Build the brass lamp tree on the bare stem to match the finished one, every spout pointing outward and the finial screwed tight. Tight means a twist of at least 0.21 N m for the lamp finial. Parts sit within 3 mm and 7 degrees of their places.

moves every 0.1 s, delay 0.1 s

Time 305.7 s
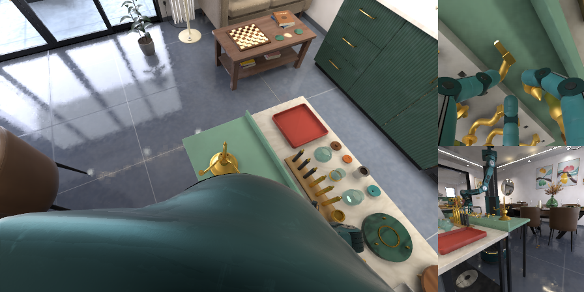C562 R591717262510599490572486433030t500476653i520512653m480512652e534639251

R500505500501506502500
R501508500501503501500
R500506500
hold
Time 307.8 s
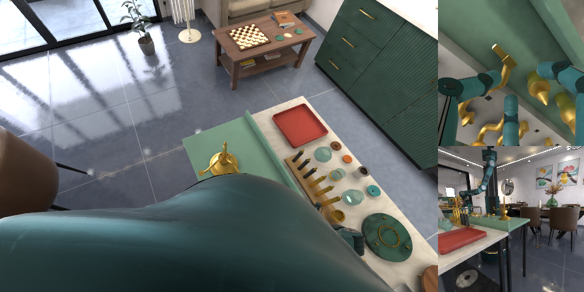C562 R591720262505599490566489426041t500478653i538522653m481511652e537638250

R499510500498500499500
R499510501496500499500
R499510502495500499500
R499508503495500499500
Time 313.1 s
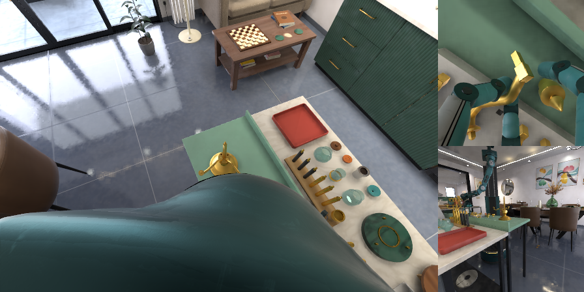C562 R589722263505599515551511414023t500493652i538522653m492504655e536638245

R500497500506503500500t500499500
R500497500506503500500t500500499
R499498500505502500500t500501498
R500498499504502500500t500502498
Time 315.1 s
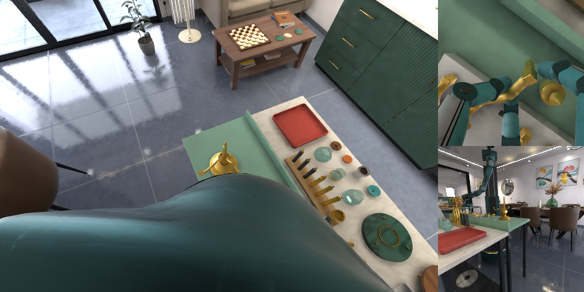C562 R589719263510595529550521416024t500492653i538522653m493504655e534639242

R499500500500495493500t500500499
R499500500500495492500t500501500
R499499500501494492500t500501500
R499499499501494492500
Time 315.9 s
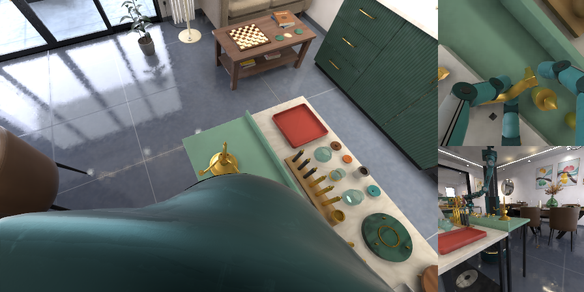C562 R589719263525591534566509425024t500491653i538522653m493504655e527641243

R498500499501494492500
R499500499500494491500t500503499
R499500499500494491500
R499500500501494492500
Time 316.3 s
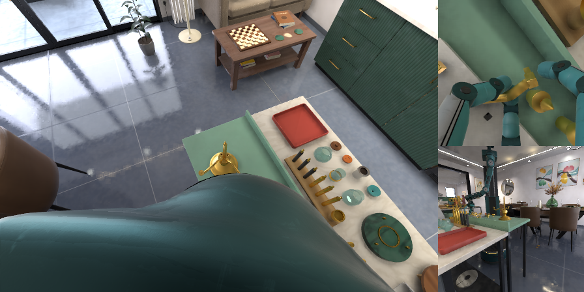C562 R589719262533587537573501431024t500492653i538522653m493504655e524642243

R499500500501494492500
R500500499500494491500
R499500499500494491500
R499499499500494492500t500499500
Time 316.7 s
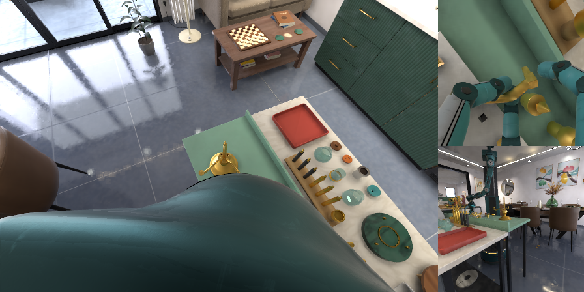C562 R589719262540582541578493438023t500492652i538522653m492504655e522643243

R499500499500494492500
R499500499500495492500t500498500
R498500499501495493500
R499500499501496494500
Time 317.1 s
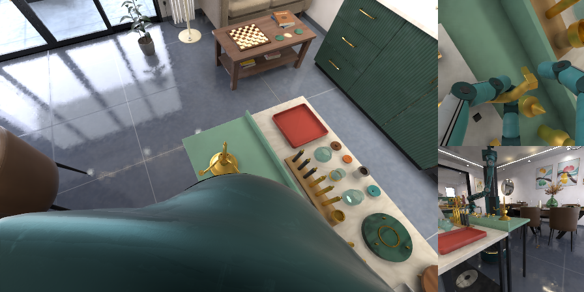C562 R589719262546577545582483445025t500491653i538522653m493504655e519643243

R499500499500496495500t500502500
R499500500500497496500
R499499500500497496500
R500500500500498496500
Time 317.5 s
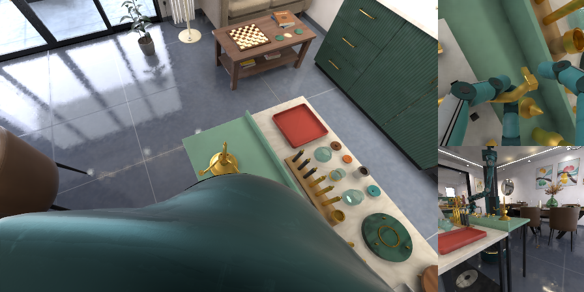C562 R588719262549573548583478449024t500491653i538522653m493504655e518643243

R500500499500498497500
R500500500500498498500
hold
hold
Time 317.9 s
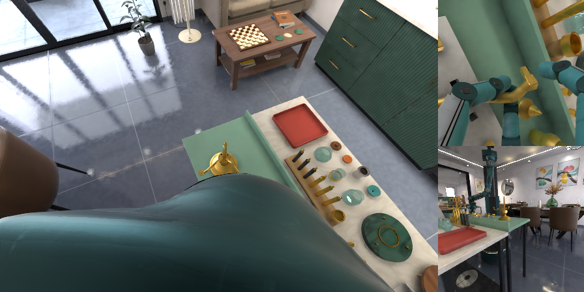C562 R588719262551571549584474452024t500491653i538522653m492504655e518643243

hold
R500499500500502500500
R500499500501503500500
R499500500501504500500
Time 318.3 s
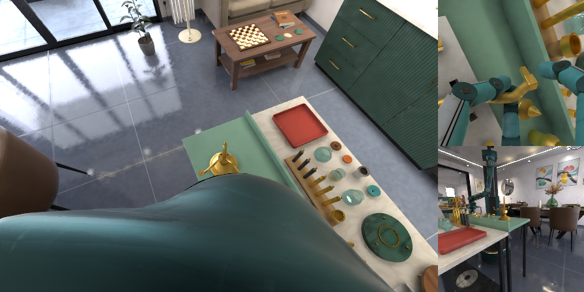C562 R588719262551571549583474451024t500491653i538522653m493504655e518643243

R499500499501504499500
R499500500501505499500
R500500500501506500500
R499501500501506500500
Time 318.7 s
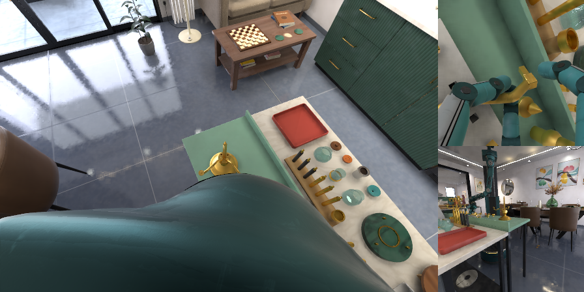C562 R588719262554569547580474446024t500491653i538522653m493504655e515644244

R499501500501507499500
R499501501501507499500
R499500501501507499500
R499500500501507499500
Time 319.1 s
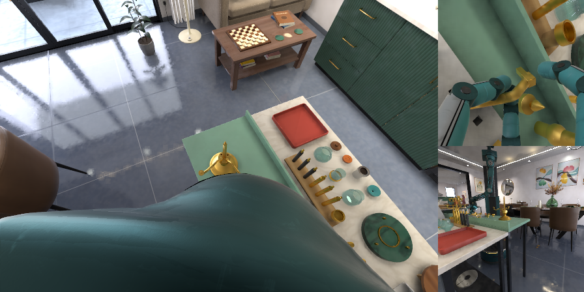C562 R588719262559569543574475438024t500491653i538522653m493504655e512644245

R498500500502507500500
R499501500502507500500
R499501500502507499500
R499501500501508499500
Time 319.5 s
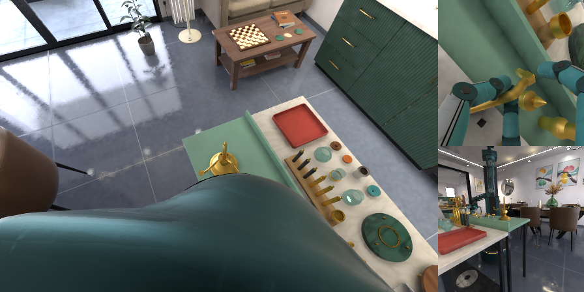C562 R588719262563567538568476430024t500491653i538522653m493504655e508645246

R499500500501508499500
R500500500501507499500
R500500500501506499500
R500500500501506500500
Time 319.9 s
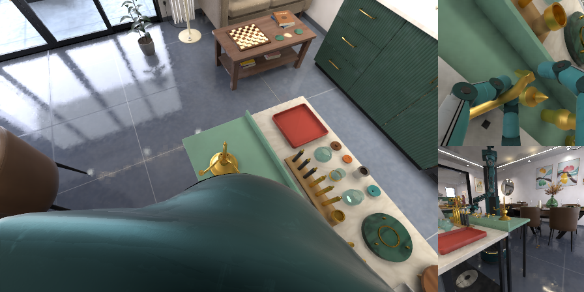C562 R588720261568566532559476423024t500491653i538522653m493504655e505645248

R499500500501506500500
R500501500501505499500
R500501500501504499500
R500500500501504500500
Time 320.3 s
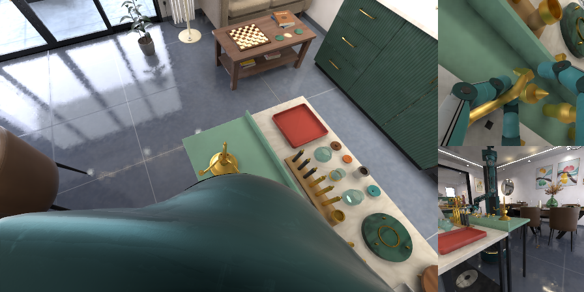C562 R588720261571565527552477418024t500491653i538522653m493504655e502645249

R499500500501503500500
hold
R500500500500501500500
hold
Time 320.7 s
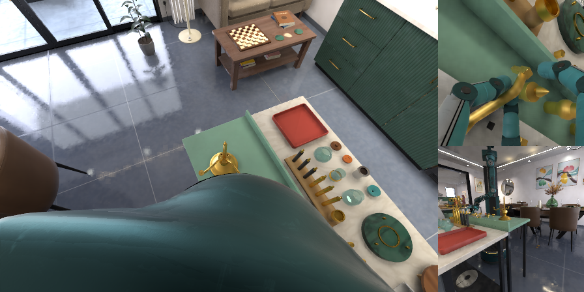C562 R588720261572565525549478416024t500491653i538522653m493504655e501645249

hold
hold
hold
R499500500499500499500
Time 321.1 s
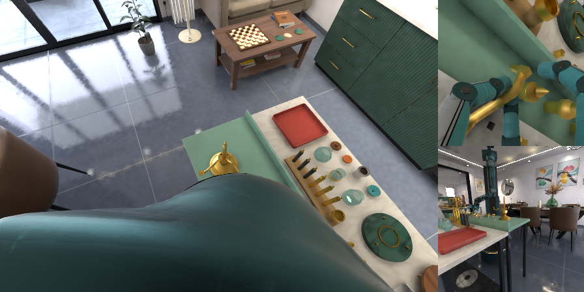C562 R588720261572565525549478416024t500491653i538522653m493504655e501645249

R499499500498501499500
R499499500497502499500
R500500500497502499500
R500500501496502499500
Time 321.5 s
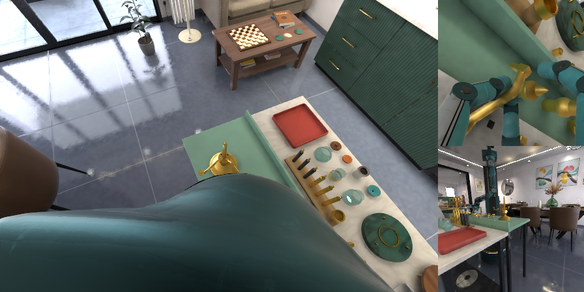C562 R588720261573565521547475415024t500491653i538522653m493504655e499645249

R500500501495502499500
R500500501494503499500
R500500500494503498500
R499500500494503498500
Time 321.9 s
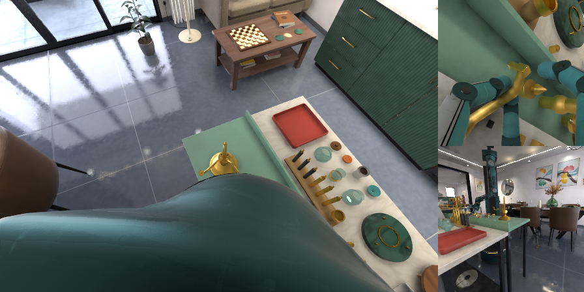C562 R588720261575565514544468416024t500491653i538522653m493504655e496645250

R499500500494503498500
R499500500495503498500
R500500500495503499500
R500499501496502499500
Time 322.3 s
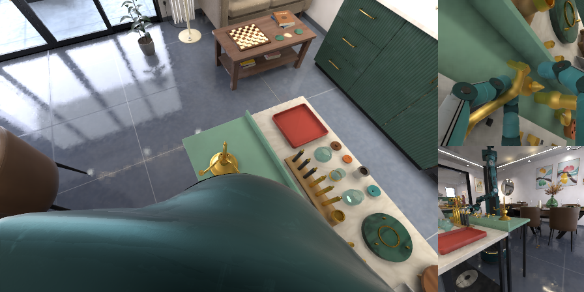C562 R588720261577564506539460417024t500491653i538522653m493504655e493644249

R500499501497502499500
R500500500497502499500
R500500500
hold
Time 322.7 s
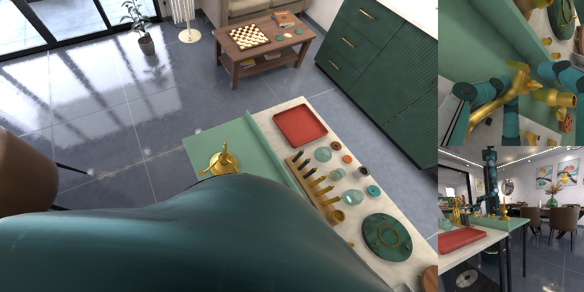C562 R588720261578563500536456418023t500491653i538522653m493504655e492644249

hold
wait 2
R500500500499500500500
hold
hold
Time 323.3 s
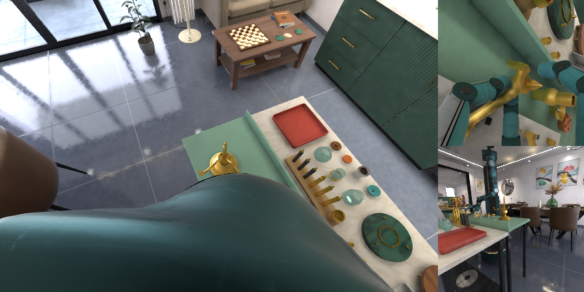C562 R588720261578563500536455419023t500491653i538522653m493504655e491644249

hold
Ri495497500m497502500
Ri496498501
Ri496498501
Ri496498500m499501499
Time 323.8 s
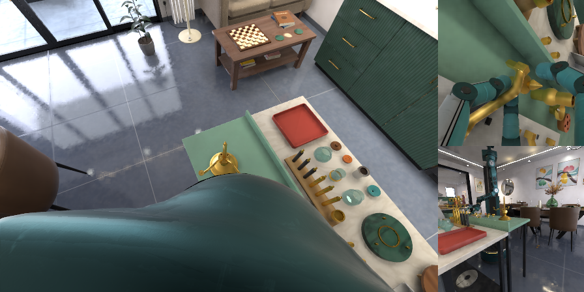C562 R588720261578563500536455419023t500491653i535520653m491505655e491644249

Rt500501499i495497500
Ri495497500
Rt500501499i495497500m503498498
Rt500500499i495497499m505497497
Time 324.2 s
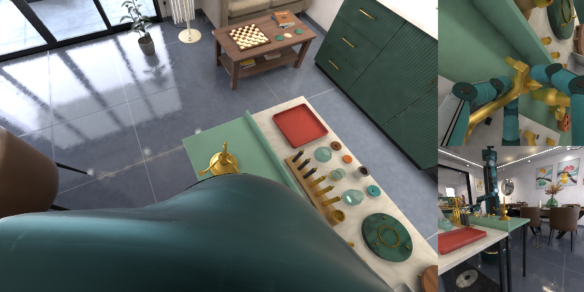C562 R588720261578563500536455418020t500492652i530517653m490506654e491644249

Rt500499500i495497499m507496496
Rt500499501i495497500
Rt500500501i496498500m506497498
Rm502499500
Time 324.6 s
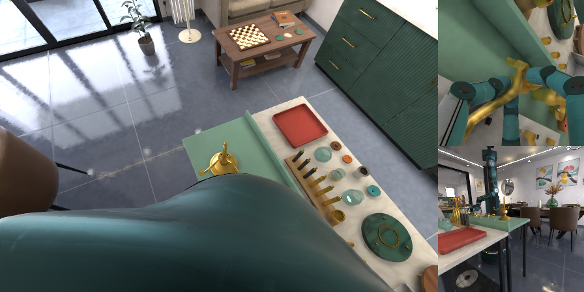C562 R588720261578563500536455418013t500490652i524514653m494504652e491644249

Rm500500501
Rm499501500
hold
hold
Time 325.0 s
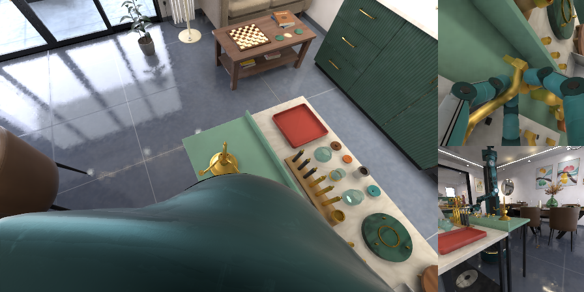C562 R588720261578563500536455418012t500490653i522513653m493504653e491644249

R500499500500501500500t500502499
R500499501500502500500t500504498
Rt500505497
R500500500499501502500t500505497
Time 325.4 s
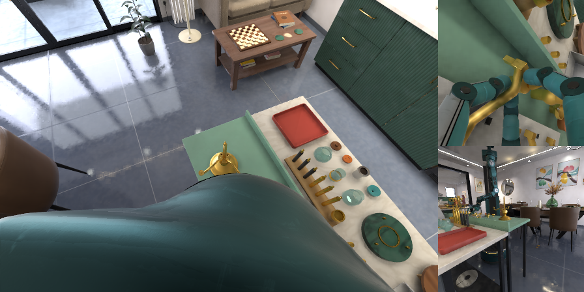C562 R588720261578563499535455418012t500491653i522513653m492504653e491644249

R500499500498500504500
R501498500498500504500t500502499
R501498500497500505500t500501500i499500499
R500498500497500505500
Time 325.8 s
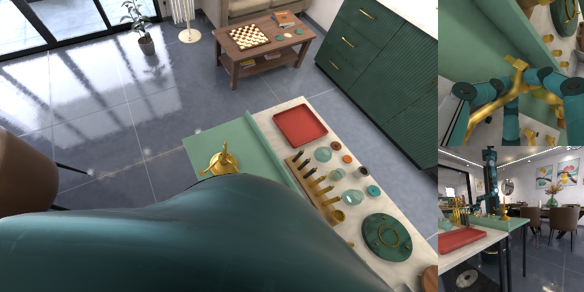C562 R588720261575566497537455419012t500492652i522513653m492505653e492644248

R500498500497499505500t500501501i498499499m502499500
R500498500497499506500m503498499
R500498500497500506500m504498498
R500497500497500505500
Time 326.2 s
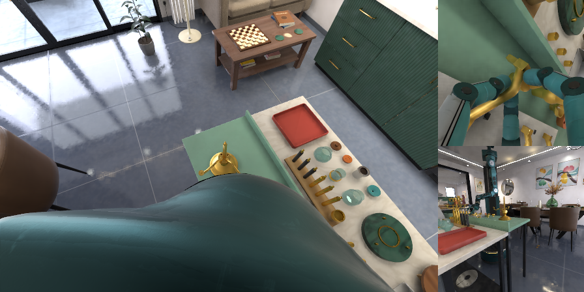C562 R588719261570571494541454421013t500490654i522513652m492505653e494644248

R500497500496500505500
R500497500496499505500
R500496500496499505500
R500496500496499505500
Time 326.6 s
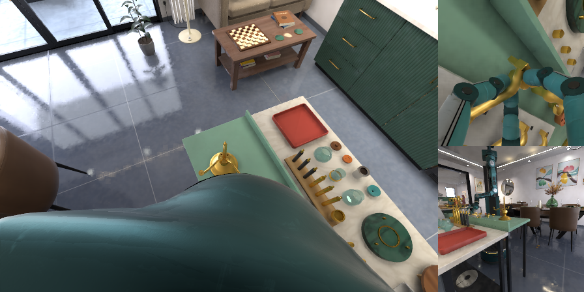C562 R588719261565576491544453424013t500490654i522513652m493504653e496645248

R501495501496500504500
R500495500496500504500
R500495500496499504500
R499495500496499503500
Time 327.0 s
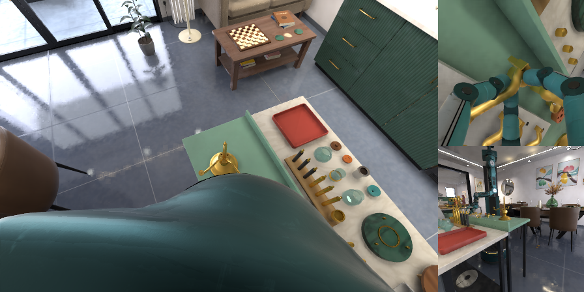C562 R588717261560579487548452427013t500490654i522513652m493504653e498645248

R500496500496499503500
R500496500497499502500
R501497500498499501500
R500498500498499501500
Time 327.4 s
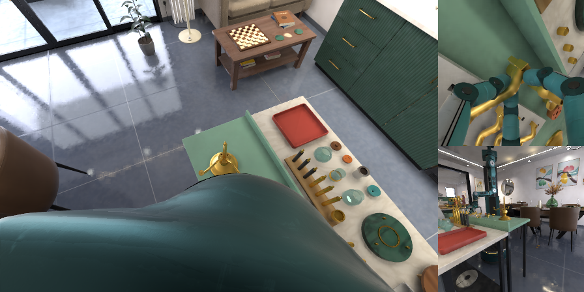C562 R588715261557580484551450430013t500490654i522513652m493504653e500645248

R500498500499500501500
hold
hold
hold
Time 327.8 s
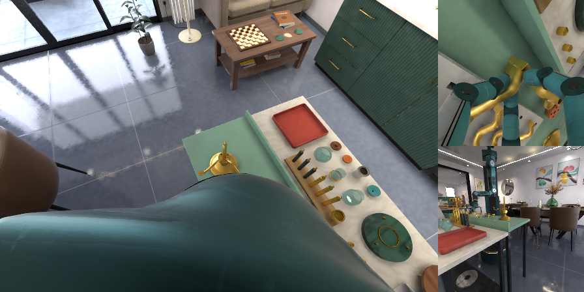C562 R588715261556581483551449431013t500490654i522513652m493504653e500645248

hold
R499498501499499500500
R499495502499498501500
R499493502499498501500
R499492501499498500500
R499491501499497500500
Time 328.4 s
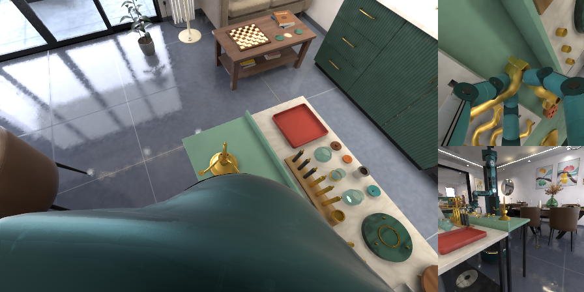C562 R587713261556581483553449432013t500490654i522513652m493504653e500645248

R499490501499496501500
R499488502499496501500
R498488503498495501500
R498489504498494501500
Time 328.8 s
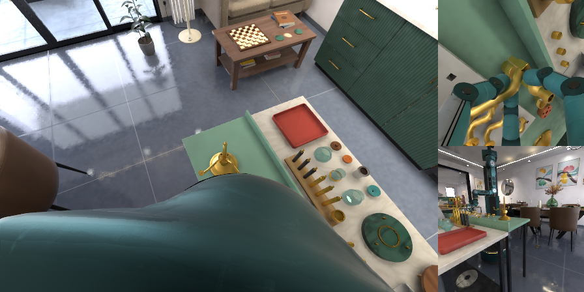C562 R587709262557581484557448436013t500490654i522513652m493504653e500645248

R498491504499494500500
R498494504500493500500
R497496505500493500500
R497497505499493500500
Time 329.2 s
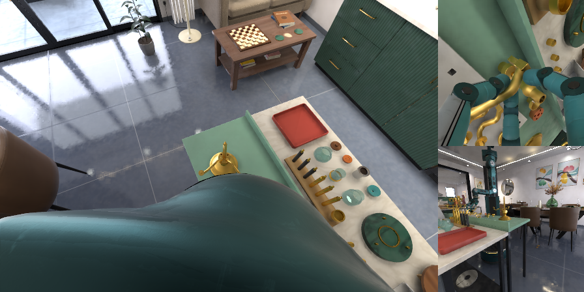C562 R586706264558581488562447442013t500490654i522513652m493504653e499645248

R497497505499492500500
R498496505499492500500
R498496505500492500500
R498496506500492500500
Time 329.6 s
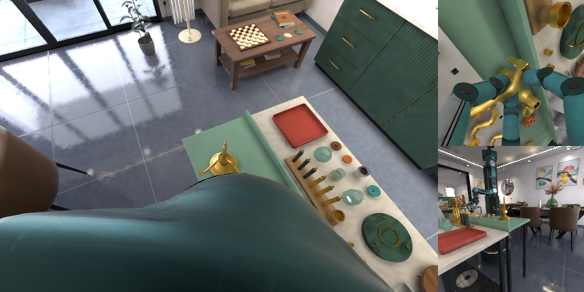C562 R585704266559581494568447450013t500490654i522513652m493504653e498645247

R498497506500492501500
R498498506500492500500
R498498506500492500500
R497498506500493500500
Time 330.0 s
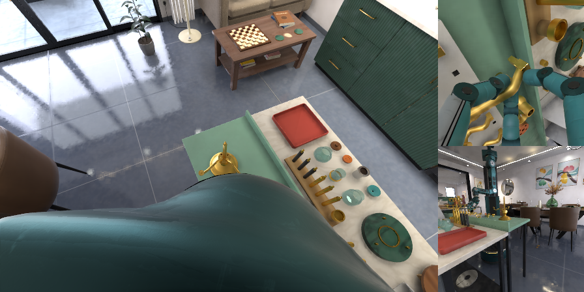C562 R584703269559581501573447458012t500490654i522513652m493504653e499645247

R498498507500492500500
R498498506499492500500
R498498506499492500500
R498498506500492500500
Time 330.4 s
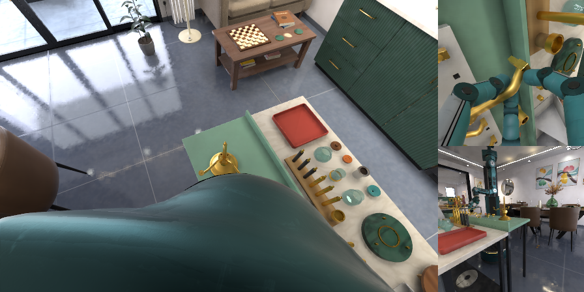C562 R583703271559581507578446467013t500490655i522513652m493504653e499645247

R498498507500492500500
R498498506500492500500
R498499506500492500500
R498499506500493500500
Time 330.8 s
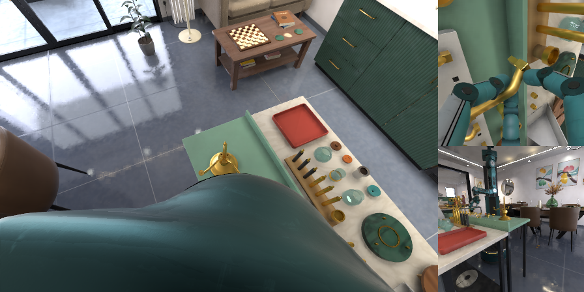C562 R582702274558580515581446477012t500490655i522513652m493504653e499645248

R498499507500493500500
R499499507500492500500
R499500507500492500500
R499499507500492500500
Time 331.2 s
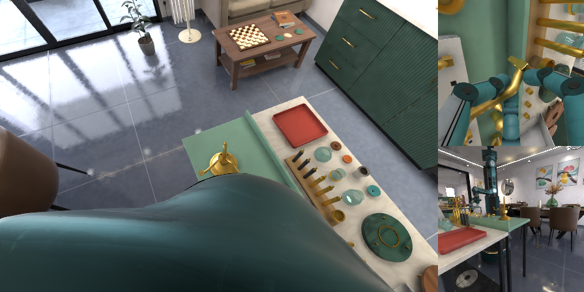C562 R582702277556580520583446485012t500490655i522513652m493504653e500645248

R498499507500492500500
R498499507499492500500
R498500507499492500500
R499499507500492500500
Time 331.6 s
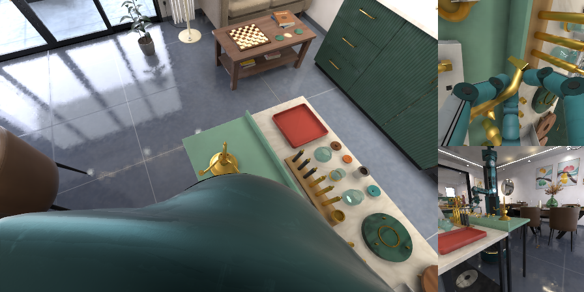C562 R581702280554580526584446494012t500490655i522513652m493504653e501645248

R498499507500492500500
R499499507500492500500
R499500507500492500500
R499500508500493500500
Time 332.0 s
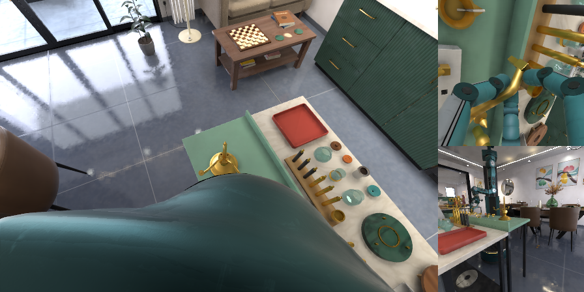C562 R581702283550580532584446504012t500490655i522513652m493504653e503645248

R498500508500493500500
R499500508500493500500
R499499507499493500500
R499499506499494500500
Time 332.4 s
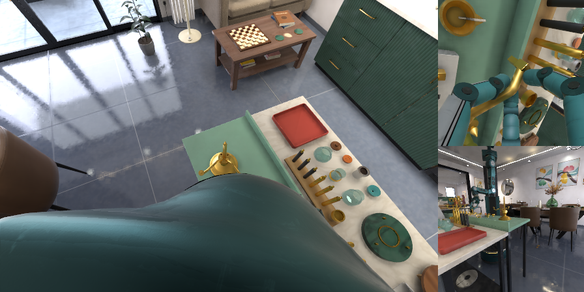C562 R580702287547580538583446513012t500490655i522513652m493504653e504645249

R499499506500494500500
R499499505500495500500
R499499504500496500500
R498500503500497500500
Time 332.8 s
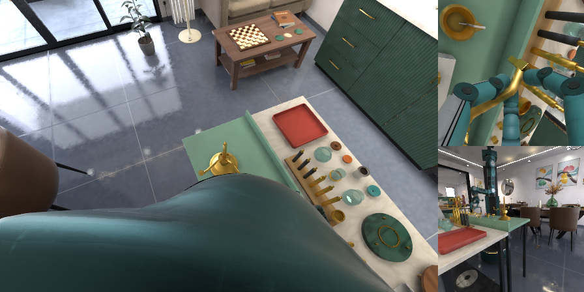C562 R580702289544580541581445520012t500490655i522513652m493504653e506645249

R498500503500497500500
R499499503500497500500
hold
R500499501500499500500
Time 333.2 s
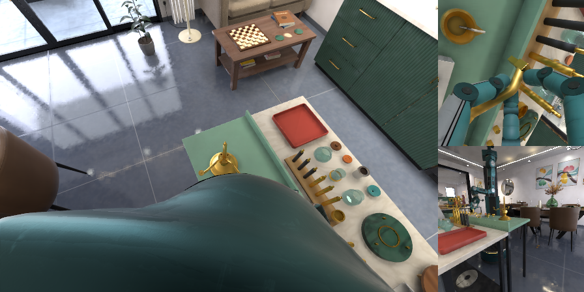C562 R579702291542580543580445523012t500490655i522513652m493504653e506645249

hold
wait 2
R499500501500499500500
R499500502500498500500
R500499502499497500500
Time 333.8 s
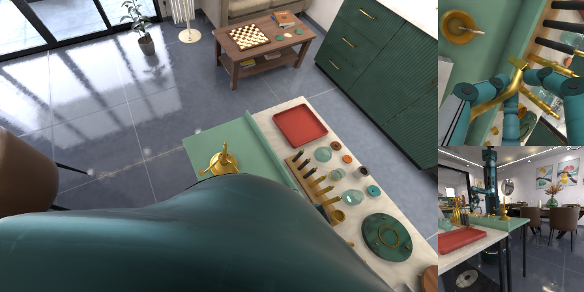C562 R579702291541580544580445524012t500490655i522513652m493504653e507645250

R500499502499497500500
R500499503500497500500
R500500504500497500500
R500499505500496500500
